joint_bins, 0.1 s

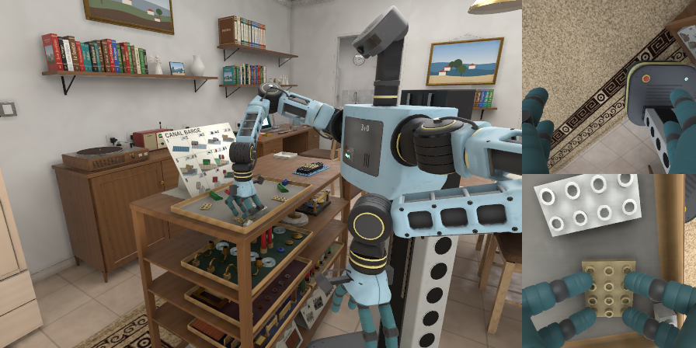R joints -62 145 45 111 -76 57 120, 421 -166 12, 0 0 -100, -55 83 0, 24, tips 19 -21 111, 19 20 110, -19 19 111, -19 -19 110. L joints 72 101 -93 138 -103 74 -51, 283 343 -1, 0 0 -100, 0 -100 0, 112, tips 19 66 131, 19 -66 131, -19 -66 131, -19 66 131. Torso joints 669. Base. Camera 544 734 421, -19 -94 -27, -98 20 -2

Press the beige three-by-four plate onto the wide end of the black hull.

128 128 128 128 128 128 128 82 128 128 128 128 128 128 128 128 128 128 128 128 128 128 128 128 128 128 128 255 128 128 128 128 128 128 128 128 128 128 128 128 128 128 128 128
